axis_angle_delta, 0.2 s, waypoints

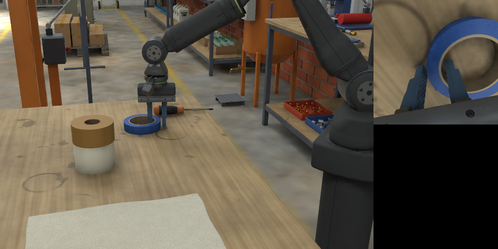R 306 -528 16, 0 0 -100, 57 -82 0, 29. Camera 1372 234 515, -79 -49 -36, -52 85 0

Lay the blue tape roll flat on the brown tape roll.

position: 0.0 0.0 0.0
